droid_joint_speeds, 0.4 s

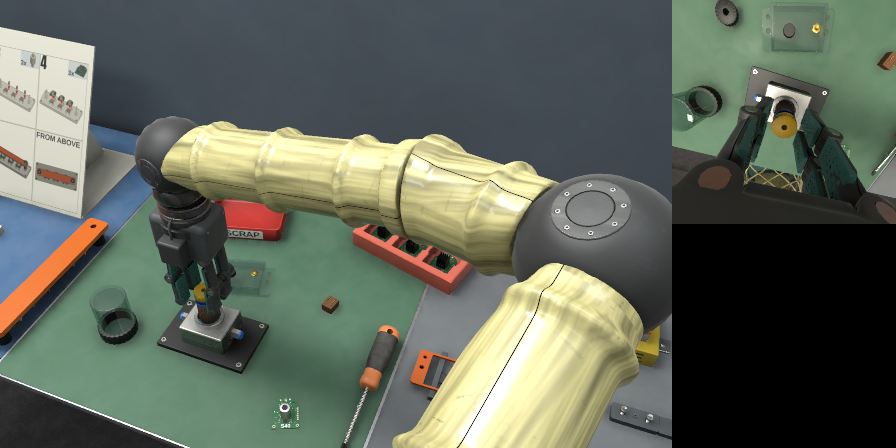R joints 112 33 65 103 -74 -74 -102, 733 -79 929, 0 1 -100, -26 -97 -1, 37. Torso joints 576. Camera 156 -339 1613, 72 9 -68, 12 -99 -1

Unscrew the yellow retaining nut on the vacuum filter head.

[0.14, -0.07, -0.19, 0.00, 0.11, 0.13, 1.91, 0.67, -0.001]
